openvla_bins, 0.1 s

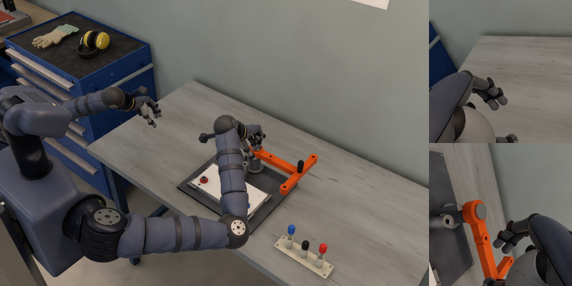R 139 30 1435, 49 72 48, 22 -64 73, 42, tips 15 18 124, 24 75 125, 6 75 125, -10 40 66, -21 40 59. L -224 -90 1607, 46 70 54, -13 65 -75, 42, tips 15 -18 124, 23 -75 125, 6 -76 125, -10 -40 66, -21 -39 60. Base. Camera 1172, -1 -75 -66

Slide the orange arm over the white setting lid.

138 126 126 128 117 118 112 128 128 128 128 128 128 128 128 128 128 128 128 128 128 128 128 128 128 128 128 128 112 128 128 128 128 128 128 128 128 128 128 128 128 128 128 128 128 128 128
